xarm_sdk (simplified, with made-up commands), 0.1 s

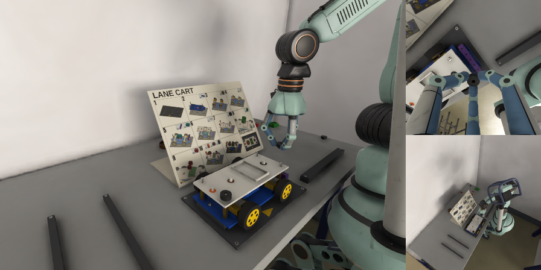R 161 182 131, 1 -2 -100, -92 -39 0, 19, tips 0 -17 146, 15 9 146, -15 9 146. Base. Camera -94 687 360, 71 -60 -37, -64 -77 0
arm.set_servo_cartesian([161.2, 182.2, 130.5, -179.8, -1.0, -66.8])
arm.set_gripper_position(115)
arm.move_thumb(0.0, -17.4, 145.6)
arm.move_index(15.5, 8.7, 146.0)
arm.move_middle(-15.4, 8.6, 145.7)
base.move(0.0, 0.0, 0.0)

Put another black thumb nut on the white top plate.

arm.set_servo_cartesian([136.3, 206.0, 125.0, -180.3, -0.2, -52.5])
arm.set_gripper_position(27)
arm.move_thumb(0.0, -7.7, 140.9)
arm.move_index(1.9, 2.3, 139.1)
arm.move_middle(-3.5, 1.7, 139.2)
base.move(0.0, 0.2, 0.0)
